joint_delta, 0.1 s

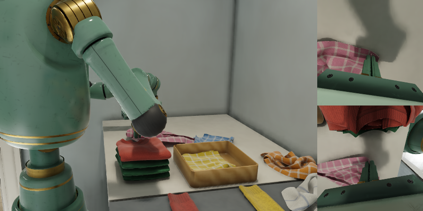R joints 28 31 -57 123 83 -126 37, 310 -108 861, 3 10 -99, -96 27 0, 2. L joints 34 -7 -33 72 50 -122 1, 471 34 814, 4 1 -100, 96 26 4, 2. Torso joints 380. Base. Camera -233 -977 1222, 58 78 -24, 81 -59 1

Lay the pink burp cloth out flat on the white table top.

R501500500499501500499498 L500501499498499504498498 B500500500
